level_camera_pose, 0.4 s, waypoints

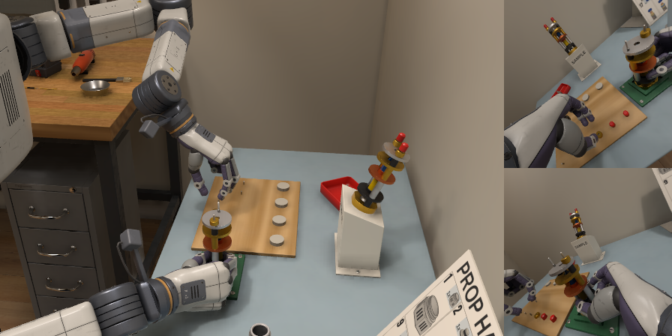R -57 611 744, 16 36 92, 99 -12 -12, 8, tips 22 30 124, 17 63 125, 6 43 72, -10 40 64, -21 39 58. L -75 583 926, 2 100 -1, -98 2 19, 21, tips 15 -28 124, 24 -65 125, 6 -65 125, -10 -40 66, -21 -39 59. Base. Camera 1475, 0 50 87, 100 -1 0
R486653436516536592599488488008t500500500i500500500m500500500r500500500l500500500 L481646481502600499402502519021t500500500i500500500m500500500r500500500l500500500 B500500500

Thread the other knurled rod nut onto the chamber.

R486656436514537592599490489008t493499500i498501500l500500499 L482654483502600499401502511021
